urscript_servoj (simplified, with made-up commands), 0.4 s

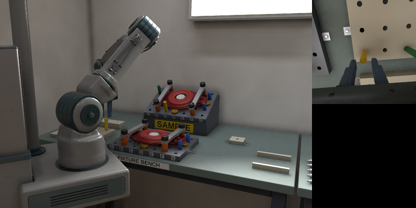R joints -18 49 66 107 -52 61 68, 275 437 97, 0 0 -100, -62 79 0, 30. Torso joints 500. Base. Camera -140 -925 455, 44 87 -22, 90 -45 0
servoj([-0.3080, 0.8539, 1.1593, 1.8691, -0.9086, 1.0709, 1.1797])
rq_move(185)
set_torso([0.500])
set_base([0.000, 0.000, 0.0000])

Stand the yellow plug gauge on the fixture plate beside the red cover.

servoj([-0.3261, 0.8740, 1.1187, 1.8909, -0.9407, 1.0261, 1.2046])
